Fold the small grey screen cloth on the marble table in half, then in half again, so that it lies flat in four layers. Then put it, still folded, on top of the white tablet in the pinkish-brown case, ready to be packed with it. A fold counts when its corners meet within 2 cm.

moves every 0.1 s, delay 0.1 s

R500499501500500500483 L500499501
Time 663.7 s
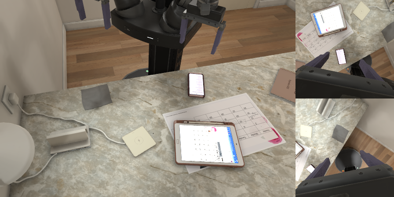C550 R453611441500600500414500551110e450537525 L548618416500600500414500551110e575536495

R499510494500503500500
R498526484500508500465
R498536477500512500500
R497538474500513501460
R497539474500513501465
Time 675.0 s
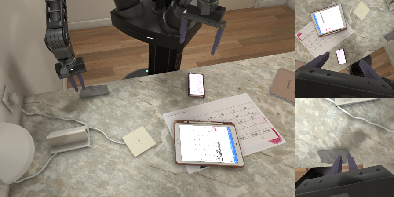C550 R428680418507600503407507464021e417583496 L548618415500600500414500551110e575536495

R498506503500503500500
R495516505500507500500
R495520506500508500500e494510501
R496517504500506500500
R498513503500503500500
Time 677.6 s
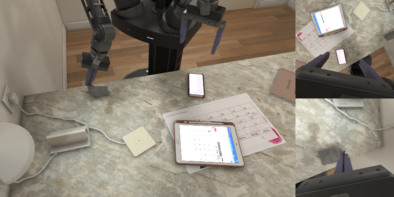C550 R438677423459590488413457476002e436566493 L548618415500600500414500551110e575536495

R514502505497500511500
R505501502
R500500501
hold
hold
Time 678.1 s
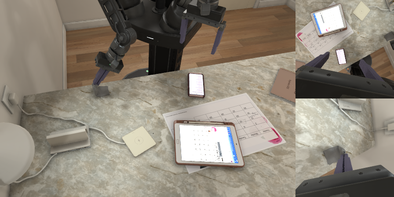C550 R444678425444582485421442479002e446566488 L548618415500600500414500551110e575536494

hold
hold
R512506501498501507500
R524513501496502515500e549515479
R526515501496502516500e560519479
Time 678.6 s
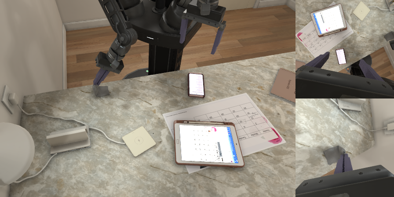C550 R446679425442580484423440480002e449568486 L548618416500600500414500551110e575536495

R519513501497503512500e550519486
R512512502499504507500e533516492
R507510502500503502500e519512495
R503505502500502500500
hold
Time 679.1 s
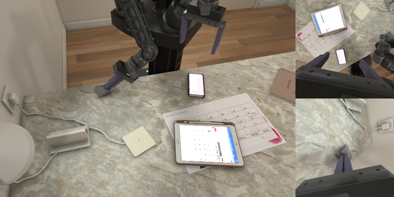C550 R456686425427567485435426486002e472577479 L548618415500600500414500551110e575536494

hold
R500500501500500500512
hold
hold
hold
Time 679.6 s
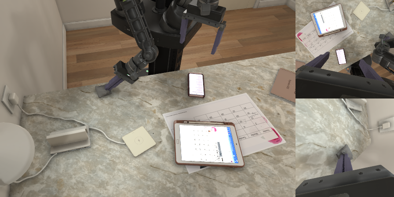C550 R456687425427567486434426487002e472577479 L548618415500600500414500551110e575536495

hold
hold
R505498503
R515495505e516495504
R516486509500500497500e516482511 L490504503500502500489
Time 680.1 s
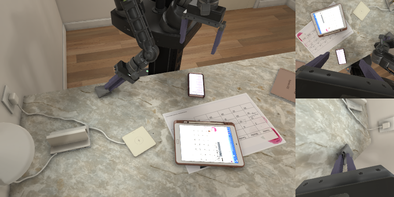C550 R457687426427567486434426487014e473577479 L548618415500600500414500551110e575536495

R507474513502500491500e499465519 L473514505500505500500
R495468517503500487500 L459520506499507500478
R485468521504500486500 L455522506499508500500
R480472524504501486500 L455522506500508500474
R478474524504501486500 L456522507500509501500
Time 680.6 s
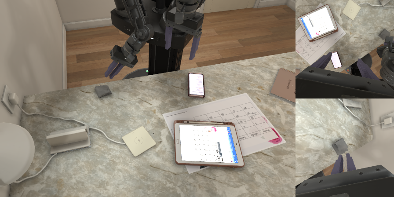C550 R457672434441580489422440483014e468559490 L531628417501600500420500560089e573536488

R476475524504500486500 L456523507500509501481
R474476525504500486500 L457523507499508501500
R475478523504500486500 L456523506499508501486
R477481521504501488500 L456523506500508501500
R483487515503501491500 L457524505500508500486
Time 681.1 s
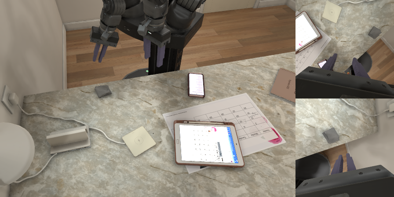C550 R444660446464593495409464480014e446545510 L507641420500600500431500572054e566538472

R492494508 L458524505499508500500
L458524505499508501486
L458524506499508501500
L458525506499508501492
L458526505500509501500
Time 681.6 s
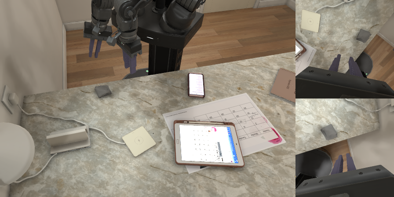C550 R441658449469595497407469480014e442543517 L483655422501600500443500582027e552545456

L458526505500509501500
L459527505499508501500
L461528504499508501500
L463529504499508501500
L469528503499506501500
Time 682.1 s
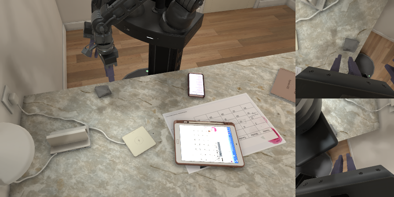C550 R441658449469595497407469480014e442543517 L461670425500600500456500590026e532557445

L476527502
L486520502500501501500
L495508500
hold
L501499500
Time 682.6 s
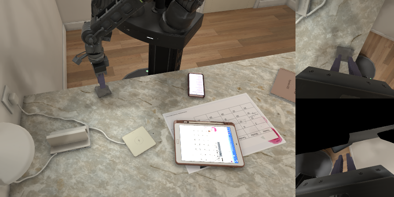C550 R441658449469595497407469480014e442543517 L451680425500600500460500592026e521567442

hold
hold
hold
R501500500 L501498501
hold
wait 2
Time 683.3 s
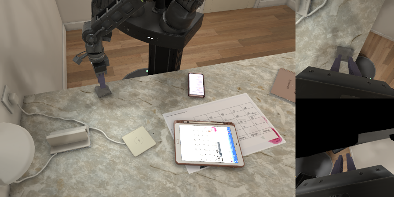C550 R441658449469595497407469480014e442543516 L452680426500600500460500592026e521566442

L501505505498508499500e499504498
L502506506498511499500
L501503504
hold
hold
